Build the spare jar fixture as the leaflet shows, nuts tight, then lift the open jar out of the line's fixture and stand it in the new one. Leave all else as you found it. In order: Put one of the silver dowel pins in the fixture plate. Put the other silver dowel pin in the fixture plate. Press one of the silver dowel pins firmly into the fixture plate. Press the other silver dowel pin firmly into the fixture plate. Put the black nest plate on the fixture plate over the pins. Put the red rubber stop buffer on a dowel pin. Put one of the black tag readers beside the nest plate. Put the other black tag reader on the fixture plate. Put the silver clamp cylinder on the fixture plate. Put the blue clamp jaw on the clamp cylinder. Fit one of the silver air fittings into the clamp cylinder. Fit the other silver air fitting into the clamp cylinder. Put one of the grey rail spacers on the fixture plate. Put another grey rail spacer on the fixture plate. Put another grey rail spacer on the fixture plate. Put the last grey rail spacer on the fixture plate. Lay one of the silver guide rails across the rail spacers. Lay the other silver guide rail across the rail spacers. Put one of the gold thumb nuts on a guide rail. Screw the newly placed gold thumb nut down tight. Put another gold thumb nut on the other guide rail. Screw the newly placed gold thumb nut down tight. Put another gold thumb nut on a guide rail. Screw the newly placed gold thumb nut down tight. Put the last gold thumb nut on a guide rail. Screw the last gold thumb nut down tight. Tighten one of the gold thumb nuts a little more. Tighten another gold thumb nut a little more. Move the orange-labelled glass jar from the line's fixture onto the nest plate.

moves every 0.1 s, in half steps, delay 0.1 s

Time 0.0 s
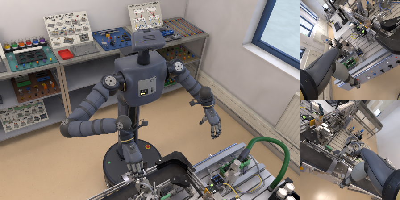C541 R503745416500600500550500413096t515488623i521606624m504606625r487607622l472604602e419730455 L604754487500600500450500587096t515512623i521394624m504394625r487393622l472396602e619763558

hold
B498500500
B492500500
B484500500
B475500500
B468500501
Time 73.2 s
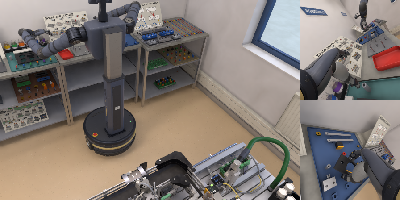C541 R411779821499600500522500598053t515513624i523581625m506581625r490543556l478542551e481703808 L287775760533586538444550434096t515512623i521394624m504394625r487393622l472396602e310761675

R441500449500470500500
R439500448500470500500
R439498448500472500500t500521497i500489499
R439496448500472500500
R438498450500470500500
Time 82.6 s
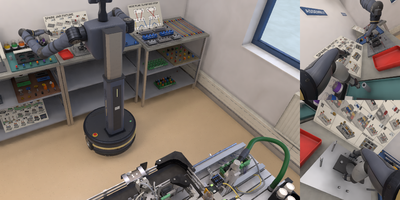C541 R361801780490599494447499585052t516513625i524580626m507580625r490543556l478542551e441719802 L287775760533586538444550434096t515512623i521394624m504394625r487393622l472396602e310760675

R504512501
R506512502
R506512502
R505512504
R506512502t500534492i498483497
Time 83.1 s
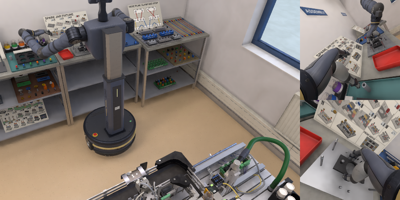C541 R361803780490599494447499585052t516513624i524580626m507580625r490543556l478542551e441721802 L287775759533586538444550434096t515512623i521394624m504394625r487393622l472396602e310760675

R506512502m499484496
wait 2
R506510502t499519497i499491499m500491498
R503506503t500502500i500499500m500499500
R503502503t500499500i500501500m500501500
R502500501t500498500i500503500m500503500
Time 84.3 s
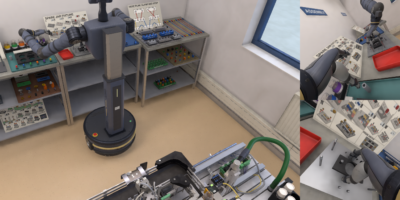C541 R362802780492600495447500585068t515505625i524587626m507589626r490541559l478540554e440719802 L287775760533586538444550434096t515512623i521394624m504394625r487393622l472396602e310760675

R496474499506500489500
R493474497506500489500m500498500r500500504l500500503
R491478492503500493500t500501500
R484482487504500495500m500499500r500500502l500500502
R481488485r500500502
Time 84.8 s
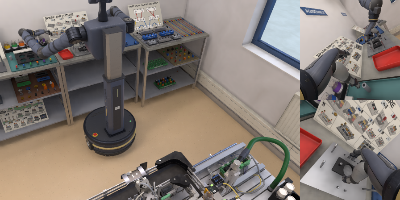C541 R359796779499600499447500585065t515507625i524587625m506587626r490540565l478539558e435714800 L287775760533586538444550434096t515512623i521394624m504394625r487393622l472396602e310760675

R479492485l501500501
R480494486
R484496487
R489498491
hold
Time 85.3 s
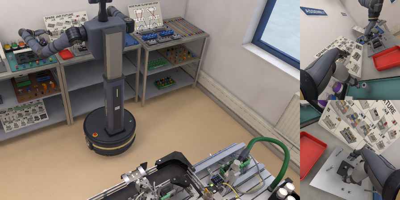C541 R355794776499600500447500585065t515507625i524587625m506586625r490540566l479539559e430714797 L287775760533586538444550434096t515512623i521394624m504394625r487393622l472396602e310760675

R498500499
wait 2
Rt500503500i499496500m500496500
R502502501t500511500i499488500m500488500
R502506501t500511500m500488500
R502508501t500511500i500488500m500488500
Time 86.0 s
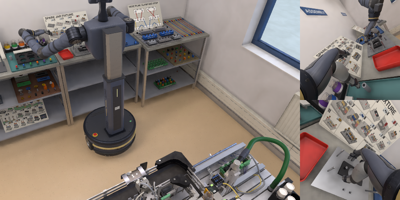C541 R354795776499600500447500585052t515512625i523580626m506579626r490540566l479539559e430715797 L287775760533586538444550434096t515512623i521394624m504394625r487393622l472396602e310760675

R502506501t500510500m500494500
R502506501t500509500i500495500m500494500
R502508501t500503500i500495500m500496500
R500510500498500499500i500499500m500499500
R500510500t500506499i500496499m500496499r500500499
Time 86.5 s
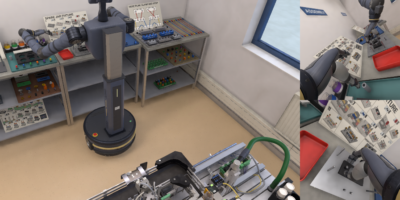C541 R355797776500600500447500585029t515524625i523569626m506568626r490540566l479539559e430716797 L287775760533586538444550434096t515512623i521394624m504394625r487393622l472396602e310760675

R500510500t500502500i500499500m500499500r500499500
R500510500t500505499i500497499m500497499r500500499
R500510500t500499500i500500501m500501500r500500501
hold
R502504501i500501500
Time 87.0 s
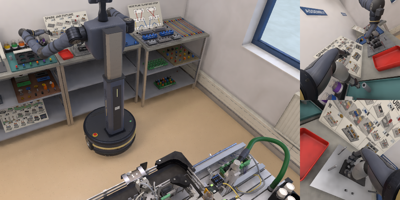C541 R355800776500600499447501585024t515528624i523567625m506567625r490540566l479539559e429718796 L287775760533586538444550434096t515512623i521394624m504394625r487393622l472396602e310760675

hold
Rr500500499
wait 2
R500502500
R500508500
R501512498
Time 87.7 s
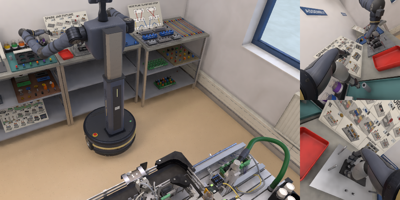C541 R355800776500600499447501585026t515526624i523567625m506568625r490540566l479539559e429718796 L287775760533586538444550434096t515512623i521394624m504394625r487393622l472396602e310760675

R503516500
R503520500
R502522501t500502500m500499500
R502524501t501507499i500497500m500497499r500500498l500500498
Rt501511498i500496499m500495499r500500497
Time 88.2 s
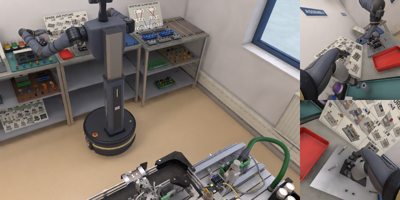C541 R354801776499600499447500585026t515527624i523567625m506567625r490540566l479539559e429718796 L288775759532586538444550434096t515512623i521394624m504394625r487393622l472396602e310760675

Rl500500497
R502526501r500500497
Rt502507499i500499500r500500497l501501498
Rt502504500i500500501m500501501l501501498
Rt502502500i500501501m500502501r500500497l500501498
